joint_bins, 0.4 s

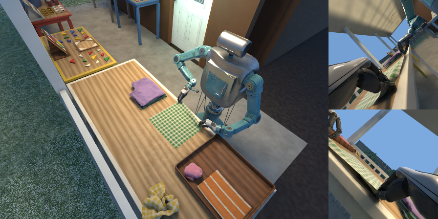R joints 31 56 -91 131 -58 -71 100, 382 -156 824, 63 13 -77, 75 15 64, 0, tips 15 40 125, 20 49 125, 4 47 125. L joints 1 25 -1 106 97 -61 -76, 414 151 825, 27 -59 -76, -31 70 -64, 0, tips 12 -41 124, 22 -47 125, 4 -52 122. Torso joints 279. Base. Camera 1165 575 1970, -41 -49 -77, -80 60 4

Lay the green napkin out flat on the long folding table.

129 129 129 130 130 128 127 45 126 104 133 130 149 132 128 144 130 129 128 127 132 126 129 133 97 128 153 130 128 100 130 128 110 132 128 128 128 128
